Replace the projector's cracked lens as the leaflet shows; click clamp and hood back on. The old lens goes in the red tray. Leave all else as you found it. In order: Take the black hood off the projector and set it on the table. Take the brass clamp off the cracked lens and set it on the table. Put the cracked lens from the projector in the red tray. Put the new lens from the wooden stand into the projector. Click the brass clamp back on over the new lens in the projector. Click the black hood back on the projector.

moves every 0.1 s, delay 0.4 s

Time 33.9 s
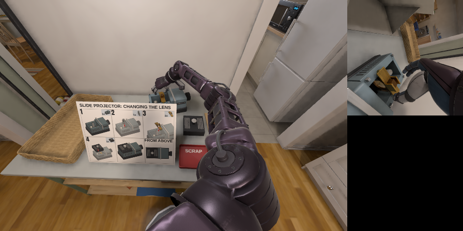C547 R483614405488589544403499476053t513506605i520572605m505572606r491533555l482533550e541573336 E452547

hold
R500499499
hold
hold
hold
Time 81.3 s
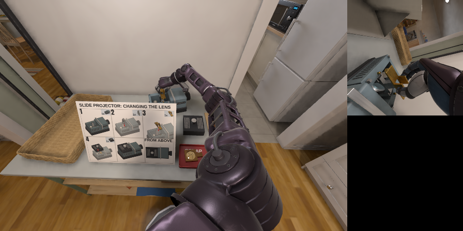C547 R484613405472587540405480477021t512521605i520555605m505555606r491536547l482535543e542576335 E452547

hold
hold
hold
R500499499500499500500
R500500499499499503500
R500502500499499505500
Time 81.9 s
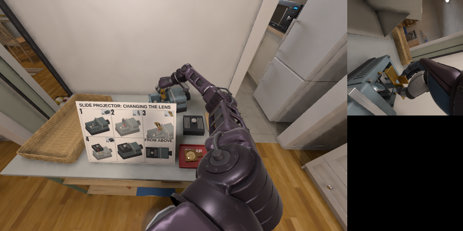C547 R485613405472587540405480477021t512521605i520555605m505555606r491536547l482535543e543576334 E452547

R500504499499499504500
R499504499
R498502498
R498501498
R498501498
R498501498
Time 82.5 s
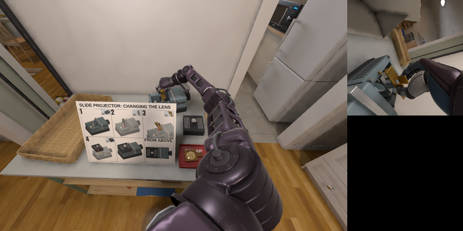C547 R485614405468586538406476476021t512521605i520555605m505555606r491536547l482535543e541577334 E452547

R498502498501500496500
R498502498502500492500
R498502498504500489500
R498502498504500488500
R498502498503500491500
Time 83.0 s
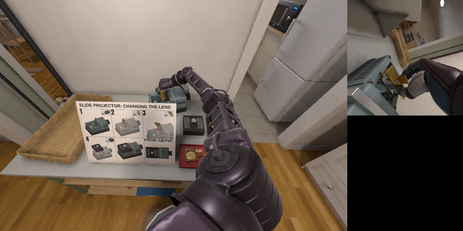C547 R484615405467586538406475475021t512521605i520555605m505555606r491536547l482535543e540578334 E452547

R499502499501500494500
R499504498
R500504498
R500504498
R500504499
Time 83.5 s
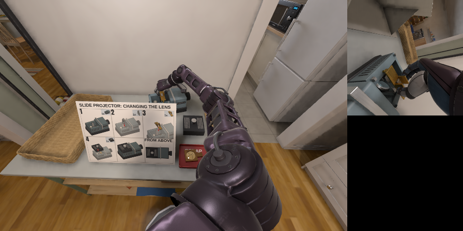C547 R483617405481589542404492475021t512521604i520555605m505555606r491536547l482535543e540576335 E452547

R500505498
R500504498
hold
R500502499t502513497m501493497
R500502499500500500500
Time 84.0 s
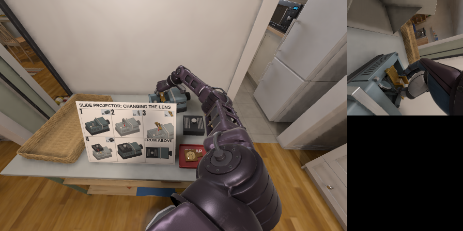C547 R483619405483589542403494475021t512521604i520555605m505555606r491536547l482535543e539577335 E452547

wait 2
Rt501507499i500496499m500497499
R500501499t500499500i500499500m499500500
Rt500498500i500502500m500502500
R500499499t500496500i500504500m500504500
R500493499t500490500i500512500m500511500r500500501l500500501
R501486498t501487500i500517500m500516500r500497503l500499504
R502478496t501490500i500512500m500512500r500499504
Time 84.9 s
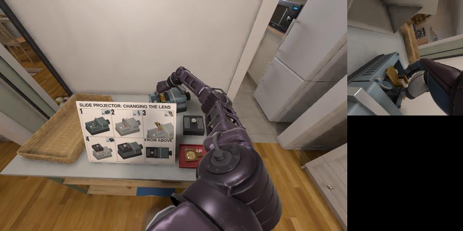C547 R483620405483589542403494475023t512520605i520555606m506556606r491536547l482535543e539577335 E452547

R507474493500502500500r500497504l500499502e519487499
R520479483501504499500r500500505l501498503e540485492
R535487471501506499500l501499503e561476483
R544496462500507499500l501499502
R545503459500508499500r500500502l500500501
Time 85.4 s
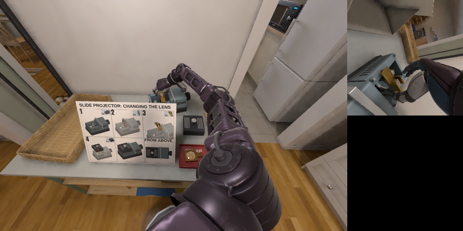C547 R484614404483589542403494475052t512507605i520572606m506571606r491534550l482534546e541576335 E452547

R542509458500508499500l500500501
R542513458499509499500
R544517461499510498500
R545520464500511498500e520473477
R542523467500509498500e525496475
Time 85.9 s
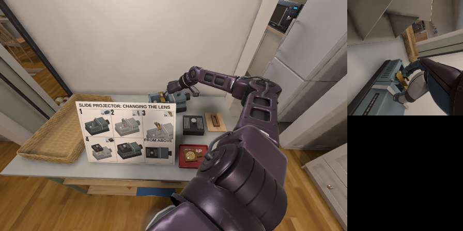C547 R501611390490589545401496486053t513506605i520572606m506572606r492534555l482532549e566560327 E452547

R537524469499507498500e524505476
R528522475499505499500
R519517482499503499500
R509510490
R503504496
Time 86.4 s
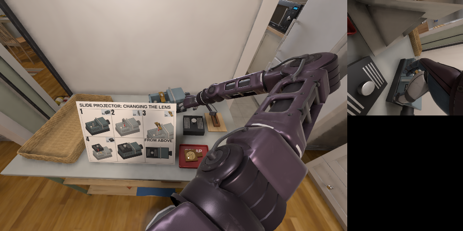C547 R523620372499589546400498502053t513506605i520572606m506572606r492534556l482532550e578537316 E452547

hold
hold
hold
hold
hold
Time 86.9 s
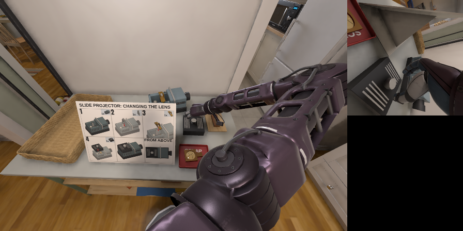C547 R530626365502589545400499506053t513506605i520572606m506572606r492534556l482532550e584540310 E452547

R498500501
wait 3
R498507500501501500500
R497515500
R497520501
R499520501
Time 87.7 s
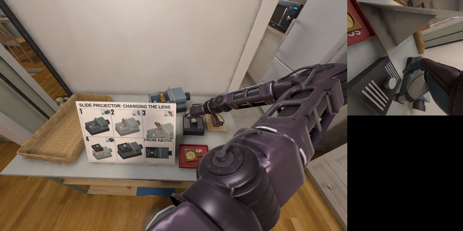C547 R530626366502589545400499506053t513506605i520572606m506572606r492534556l482532550e584540311 E452547

R499517500
R499513499
R499507499
hold
hold
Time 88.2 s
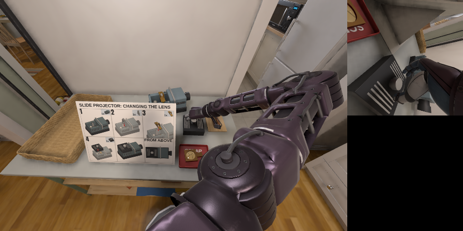C547 R530633366502589546400499507053t513506605i520572606m506572606r492534556l482532550e584546312 E452547

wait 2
Rt500505500i500496500m500495500
hold
Rm500495500
Rt500504500i500496500m500494500
Rt500504500i500495500m500494500
